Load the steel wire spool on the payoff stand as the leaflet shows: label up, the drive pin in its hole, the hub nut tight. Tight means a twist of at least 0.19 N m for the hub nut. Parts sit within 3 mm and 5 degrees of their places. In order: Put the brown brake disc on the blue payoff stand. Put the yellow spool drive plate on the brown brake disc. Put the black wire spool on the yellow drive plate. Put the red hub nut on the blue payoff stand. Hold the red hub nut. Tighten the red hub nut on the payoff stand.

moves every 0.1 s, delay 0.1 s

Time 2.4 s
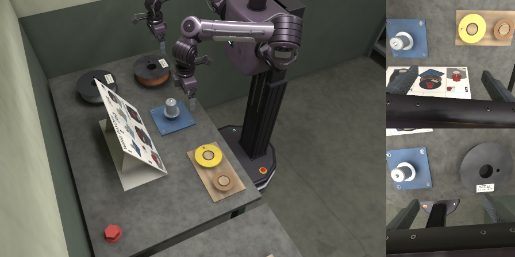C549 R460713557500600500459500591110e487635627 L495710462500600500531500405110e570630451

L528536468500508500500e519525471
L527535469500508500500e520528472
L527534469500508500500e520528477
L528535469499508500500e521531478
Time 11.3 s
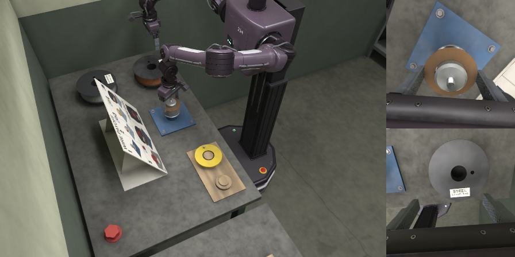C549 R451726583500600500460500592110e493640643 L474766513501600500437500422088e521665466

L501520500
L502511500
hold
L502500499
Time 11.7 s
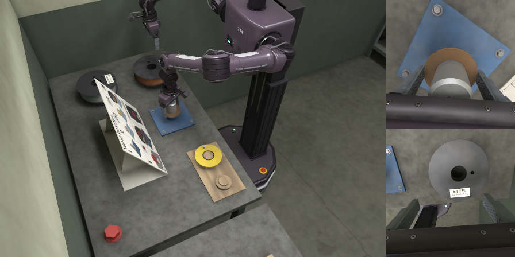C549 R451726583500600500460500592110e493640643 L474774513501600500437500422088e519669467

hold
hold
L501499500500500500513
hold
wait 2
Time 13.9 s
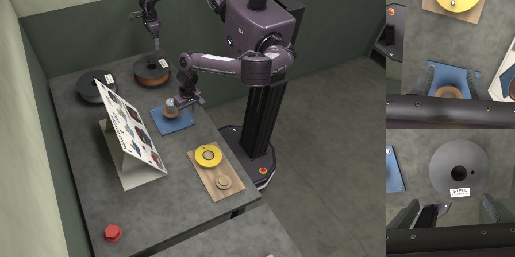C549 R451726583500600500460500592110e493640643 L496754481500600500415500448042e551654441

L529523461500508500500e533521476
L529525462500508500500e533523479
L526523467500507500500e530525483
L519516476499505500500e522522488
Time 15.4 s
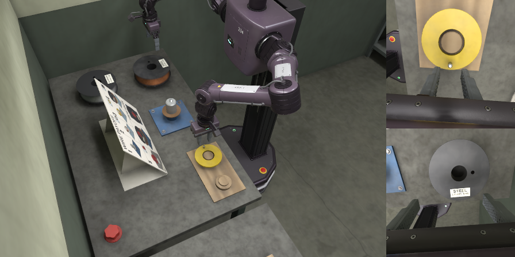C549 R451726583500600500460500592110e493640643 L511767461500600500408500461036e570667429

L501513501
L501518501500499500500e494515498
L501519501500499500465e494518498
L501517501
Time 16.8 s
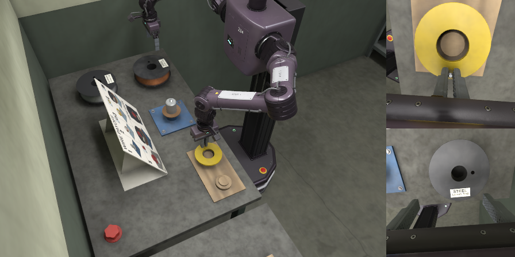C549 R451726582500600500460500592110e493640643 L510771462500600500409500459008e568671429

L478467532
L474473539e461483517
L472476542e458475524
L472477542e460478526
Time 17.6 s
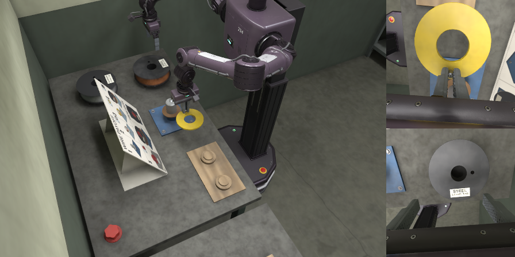C549 R451726583500600500460500592110e493640643 L486748498500600500409500459008e538654451

L471491544e466497538
L471496544e468501540
L473500540e472504539
L478504534
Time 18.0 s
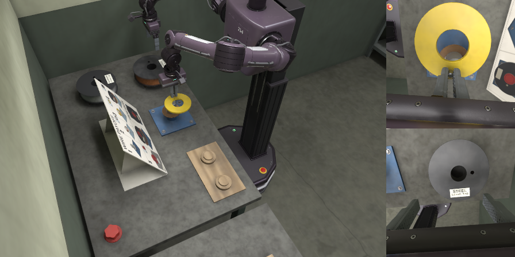C549 R451726583500600500460500592110e493640643 L474746515501600500409501459008e524653468

L487511521
L495516508
L500511500
hold
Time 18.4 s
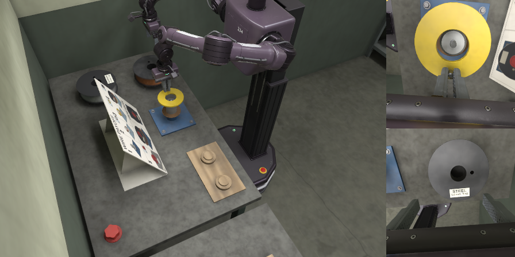C549 R451726583500600500460500592110e493639643 L469752523500600500409500459008e520657474

hold
hold
L501502500499501500500
L501506499
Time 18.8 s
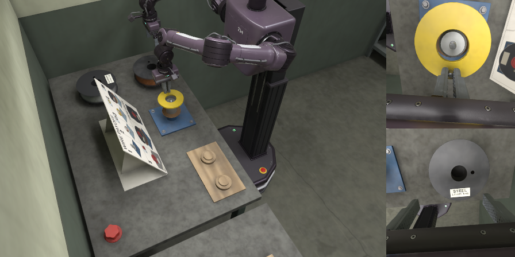C549 R451726583500600500460500592110e493640643 L469752523500600500409500460008e520657474

L502509499500501500500
L502511499
L502515500
L502519500
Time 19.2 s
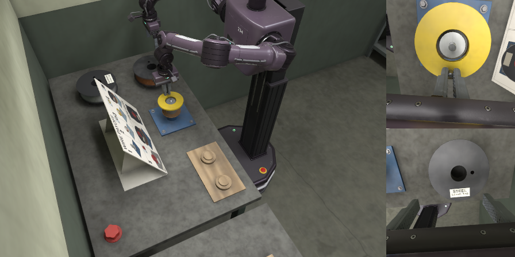C549 R451726583500600500460500592110e493640643 L469757523500600500408500461008e518661474

L502524500
L501526499
L501521499e495511505
L502513499
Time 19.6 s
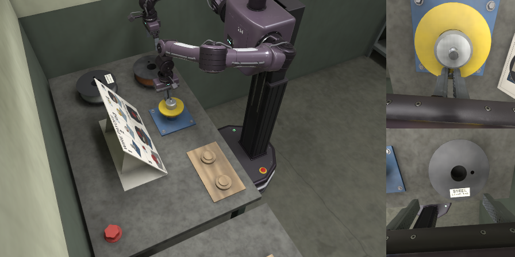C549 R451726583500600500460500592110e493640643 L469767523501600500408500461008e516666475

L502505500
L502501500
hold
hold
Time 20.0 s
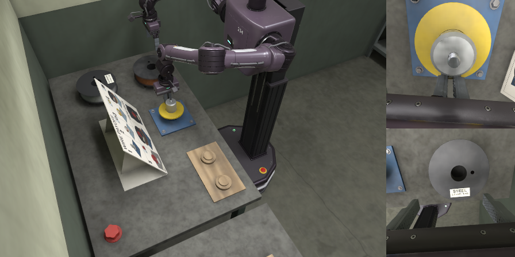C549 R451726583500600500460500592110e493640643 L469770523500600500408500461008e516667475

L502500499500500500518
hold
hold
hold
L501499500
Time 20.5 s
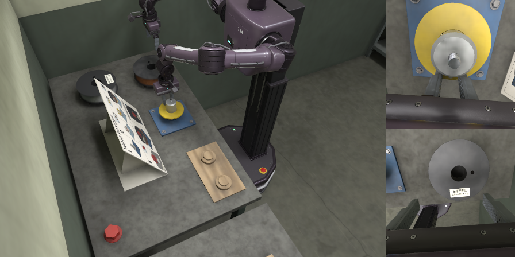C549 R451726583500600500460500592110e493640643 L469770523500600500408500461026e516667475

hold
L501493500
L501483500
L501476501500502501500
L499475503499505503500
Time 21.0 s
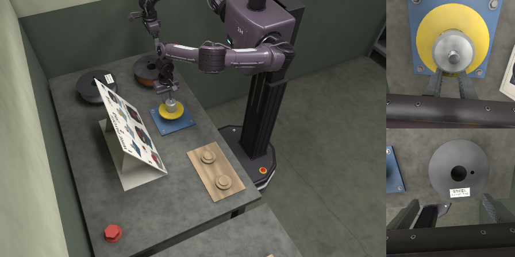C549 R451726583500600500460500592110e493640643 L469764524500600500408500462026e517664475

L498480507498509505500
L496486511498513507500
L494490513498516508500
L494492514498517509500e501489509
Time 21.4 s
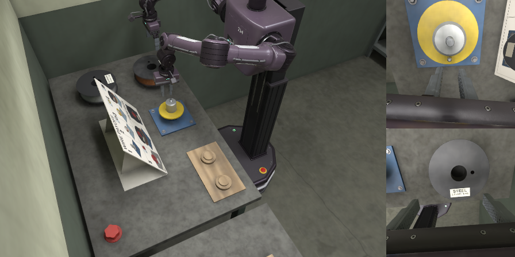C549 R451726583500600500460500592110e493640643 L467758527491600498403491476026e518659477

L494492515498517510500
L494492515499517509500
L494491515500517509500
L494491515501517509500
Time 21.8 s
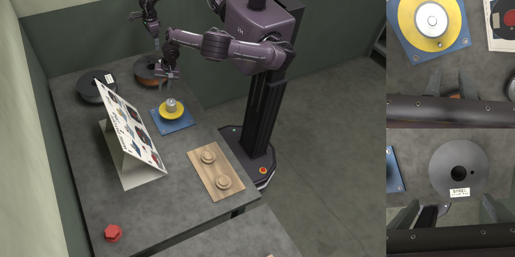C549 R451726583500600500460500592110e493640643 L464754535476597501403476506026e519654479

L495491515502517509500
L495492516502517509500
R500501502498500499475 L494493516502517510500
R498505507495500498500 L495495516503517509500e503498495
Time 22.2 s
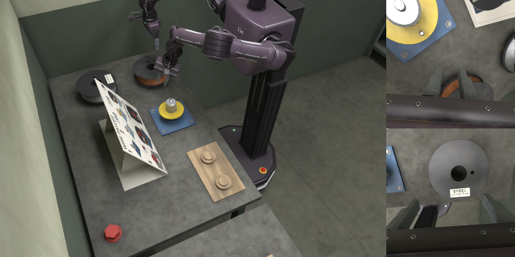C549 R451726583501600499460501592110e493640644 L461751542464593512412462530026e521653477

R493510513491500496500 L495497517504517509540
R489514520487500494500 L495499518504517509540
R487517523484500493500 L495502518505517508540
R487518524483500493500 L496503518505517507540
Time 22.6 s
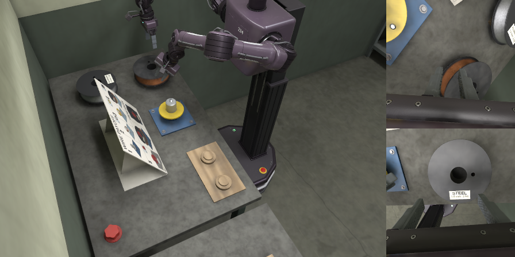C549 R446733591509598480461522589085e495652656 L458751550458586528428449548048e521654474

R487518524484500493500 L497504517506517507538
R487517524484500492500 L496503517507517507500
R487517523484500492500 L497503517507517507500e497513495
R487518523484500493500 L497503518507517507500e496513498
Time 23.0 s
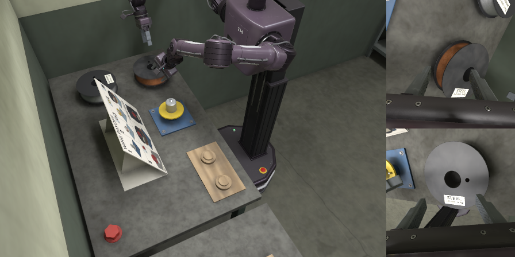C549 R440741602520587456465549580085e496663661 L456752558459578546448438559066e520660471

R491521519484500493500 L498503518507517506500e495516498
R494524512484500492500 L498503518508516505500e495517499
R498523506486501493500 L498502515508514504500e495517500
R501518502489501496500 L500502510506511503500
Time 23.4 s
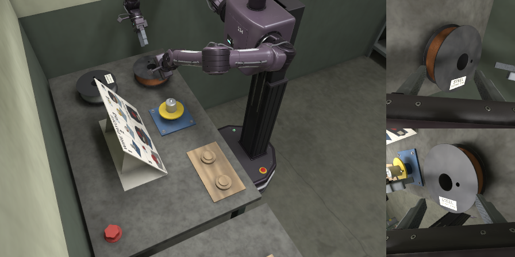C549 R436750608529573438471568567085e490667659 L455754566466570562466429562086e518666470

R503511500494500498500 L501501506503507502500
R503504499498500499500 L502499503
hold
hold
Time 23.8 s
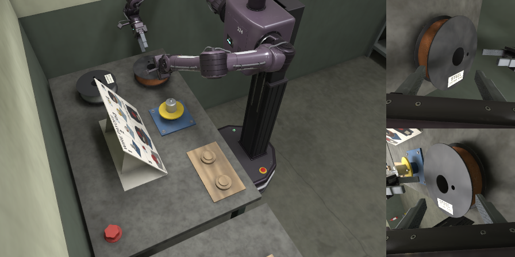C549 R437754608531567432473574561085e489669658 L454755568470567568473426562086e518668470

hold
hold
hold
L502500499
hold
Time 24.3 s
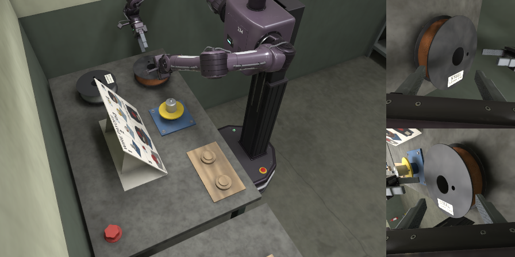C549 R437754608531567432473574561085e489669658 L454755568470567568473426562086e518668470

hold
hold
R502505499 L501506500
R503513499 L501513500
R503521498 L501521501
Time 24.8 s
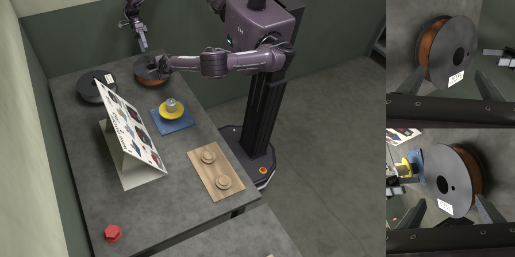C549 R437756608531567432473574561085e488671658 L455757568470567568473426562086e517670471

R503525497500500500460 L500525502500500500460
R503522496500500501460 L500522502501500500460
R503514496500501501460e497502497 L500515502501500501460
R503506498 L501507501500500501460
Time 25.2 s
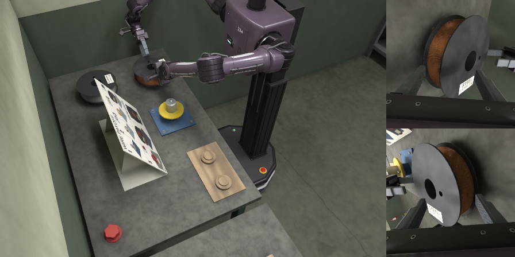C549 R437767606531567432473574561081e487673657 L454767569470567568473426561076e515678473

R503500500500500500460 L502501500500500500460
R503499500500500500460 L502499499500500500460
R502499500500500500460 L501500499500500500460
R501499499500500500460 L501498501
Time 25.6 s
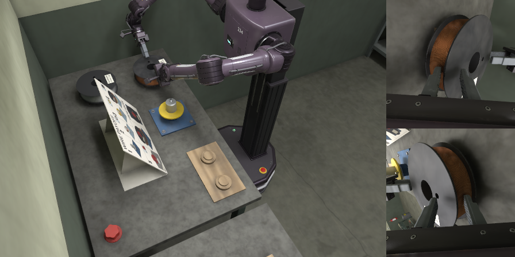C549 R438768606530567432474574562032e486673657 L454768568470567568473426561016e515678472

R502498499500500500468
R504497495499499500500
R504497495
hold
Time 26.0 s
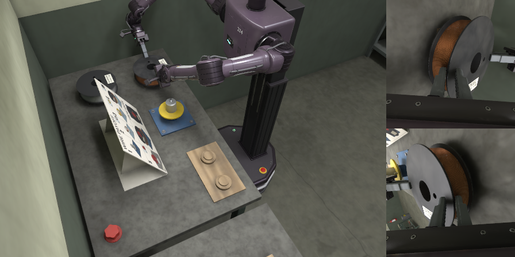C549 R437768608530567432474574561015e486673657 L454768568470566568473425561015e516678471

hold
R505495492 L499496507
R506493490 L498494510
R507487489 L497488511e495493513
R507480488 L497481512
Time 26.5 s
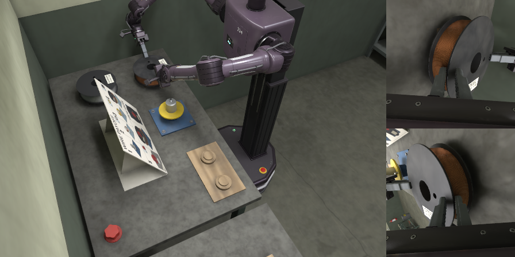C549 R437768608530568433474574562015e487673657 L454768568470567568472426562016e516677472

R507473487 L497473512
R507469487 L498466513
R508470487 L499467512
R509476487 L499472512
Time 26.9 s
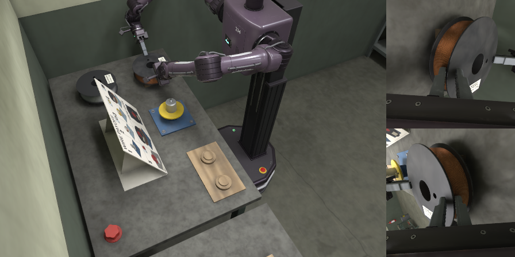C549 R437763608530569434474573564015e490670659 L454764568471569566471428563017e516672472

R507482488 L498478513
hold
hold
hold
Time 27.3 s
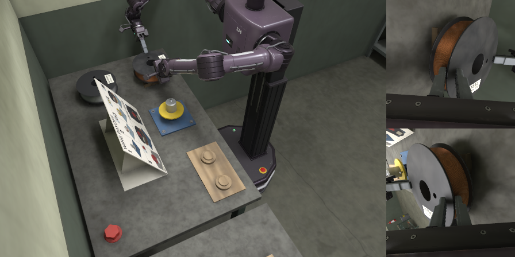C549 R437761608530569434474573564015e490669659 L454762568471569566471428563016e517672471

R507482487 L498478513
R508476487 L499472512
R508468486 L499464511
R509463484 L500459509
